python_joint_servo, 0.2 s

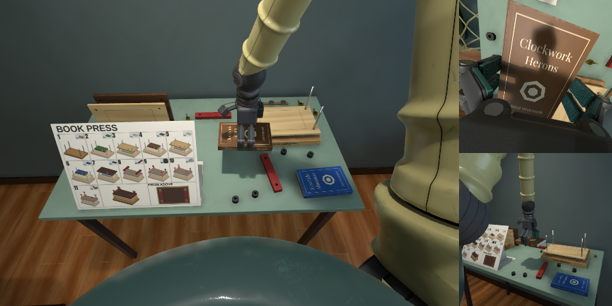R joints 145 6 7 124 -25 -23 -49, 605 -196 171, 0 0 -100, 96 -27 0, 112. Torso joints 680. Head -14 52. Camera 124 -19 722, 60 -15 -79, -25 -97 0
arm.servo_j([2.529, 0.110, 0.129, 2.164, -0.430, -0.410, -0.856])
arm.gripper.move(0.112)
torso.move(0.680)
head.move(-0.251, 0.902)

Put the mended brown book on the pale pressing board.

arm.servo_j([2.579, 0.146, 0.118, 2.145, -0.421, -0.483, -0.896])
arm.gripper.move(0.106)
